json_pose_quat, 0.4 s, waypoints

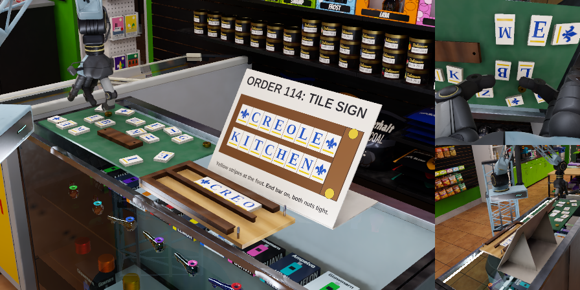R 292 483 70, 1 -2 -100, -76 65 -2, 44, tips 0 -35 158, 30 123 159, 0 32 161, -30 123 159. Camera 817 -1238 678, -7 92 -39, 100 8 1
{"arm": {"position": [0.292, 0.483, 0.070], "rotation": [0.001, -0.420, 0.908, -0.013], "gripper": 0.044, "thumb": [0.000, -0.035, 0.158], "index": [0.030, 0.123, 0.159], "middle": [0.000, 0.032, 0.161], "ring": [-0.030, 0.123, 0.159]}}

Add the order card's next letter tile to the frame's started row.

{"arm": {"position": [0.258, 0.519, 0.041], "rotation": [0.004, -0.422, 0.907, -0.015], "gripper": 0.045, "index": [0.030, 0.125, 0.157], "middle": [0.000, 0.033, 0.160], "ring": [-0.030, 0.125, 0.157]}}
